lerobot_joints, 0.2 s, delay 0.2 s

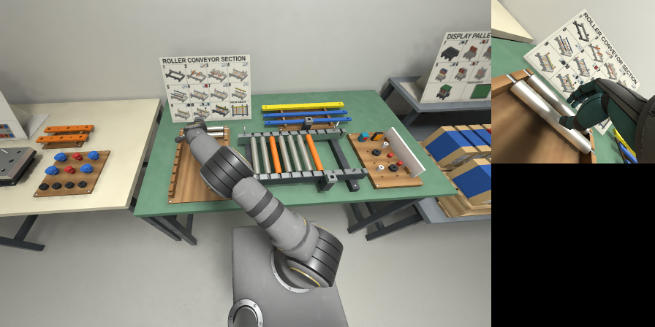R joints -54 54 -27 74 -55 19 94, 621 312 873, 34 0 -94, 94 0 34, 26, tips 13 20 104, 20 58 105, 6 59 106. Torso joints 505. Base. Camera 11 154 1466, 57 -4 -82, -7 -100 0
{"j1.pos": -54.1, "j2.pos": 54.2, "j3.pos": -27.1, "j4.pos": 74.2, "j5.pos": -55.4, "j6.pos": 19.2, "j7.pos": 94.1, "grip.pos": 33, "thumb_x.pos": 12.7, "thumb_y.pos": 19.9, "thumb_z.pos": 104.5, "index_x.pos": 19.6, "index_y.pos": 58.4, "index_z.pos": 104.9, "middle_x.pos": 5.5, "middle_y.pos": 59.2, "middle_z.pos": 105.7, "t1.pos": 505.3, "forward.pos": 0.0, "left.pos": 0.0, "turn_left.pos": 0.0}

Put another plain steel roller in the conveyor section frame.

{"j1.pos": -55.0, "j2.pos": 56.5, "j3.pos": -29.0, "j4.pos": 74.2, "j5.pos": -56.2, "j6.pos": 17.3, "j7.pos": 96.8, "grip.pos": 39, "thumb_x.pos": 12.7, "thumb_y.pos": 16.9, "thumb_z.pos": 104.5, "index_x.pos": 19.6, "index_y.pos": 61.4, "index_z.pos": 105.0, "middle_x.pos": 5.5, "middle_y.pos": 61.1, "middle_z.pos": 104.7, "t1.pos": 505.2, "forward.pos": 0.0, "left.pos": 0.0, "turn_left.pos": 0.0}
